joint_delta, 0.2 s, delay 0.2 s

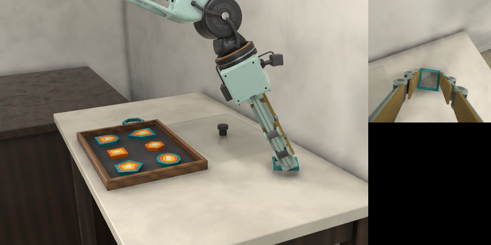R joints 13 82 34 -12 40 24, 1223 -330 44, 38 -22 -90, -51 -86 0, 56. Torso joints 230. Camera 647 -1132 459, 36 87 -33, 92 -39 -3

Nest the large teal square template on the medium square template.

R482423642432459639490
